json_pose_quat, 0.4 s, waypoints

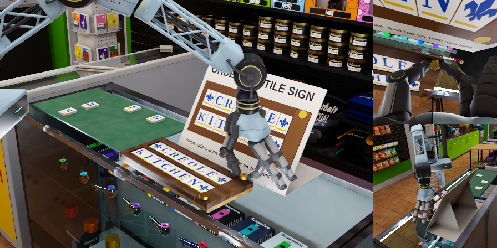R 881 -72 53, 1 -1 -100, 85 -53 2, 22, tips 0 -24 176, 30 123 159, 0 21 178, -30 124 157. Camera 817 -1238 678, -7 92 -39, 100 8 1
{"arm": {"position": [0.881, -0.072, 0.053], "rotation": [0.008, 0.874, 0.487, 0.001], "gripper": 0.022, "thumb": [0.000, -0.024, 0.176], "index": [0.030, 0.123, 0.159], "middle": [0.000, 0.021, 0.178], "ring": [-0.030, 0.124, 0.157]}}

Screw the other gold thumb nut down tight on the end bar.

{"arm": {"rotation": [0.008, 0.875, 0.485, 0.001], "gripper": 0.004, "thumb": [0.000, -0.015, 0.173], "index": [0.030, 0.118, 0.162], "middle": [0.000, 0.008, 0.173], "ring": [-0.030, 0.118, 0.163]}}
